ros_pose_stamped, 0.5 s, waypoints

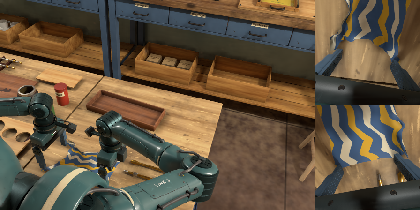R 418 -100 13, 0 0 -100, 100 -1 0, 108. L 415 122 13, -1 -1 -100, -100 6 1, 102. Base. Camera -148 -415 816, 74 23 -63, 33 -94 4
right_pose: {position: {x: 0.4178, y: -0.1002, z: 0.0130}, orientation: {x: 0.710, y: 0.705, z: 0.000, w: 0.000}}
right_gripper: {position: 0.1077}
left_pose: {position: {x: 0.4145, y: 0.1218, z: 0.0125}, orientation: {x: 0.686, y: -0.728, z: 0.001, w: 0.006}}
left_gripper: {position: 0.1025}
base: {forward: 0.0000, left: 0.0000, turn_left: 0.000}

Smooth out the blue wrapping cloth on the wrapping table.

right_pose: {position: {x: 0.4177, y: -0.1016, z: 0.0090}, orientation: {x: 0.710, y: 0.704, z: -0.004, w: 0.000}}
right_gripper: {position: 0.1078}
left_pose: {position: {x: 0.4188, y: 0.1220, z: 0.0215}, orientation: {x: 0.692, y: -0.722, z: 0.000, w: 0.001}}
left_gripper: {position: 0.0923}
base: {forward: 0.0000, left: -0.0002, turn_left: 0.000}
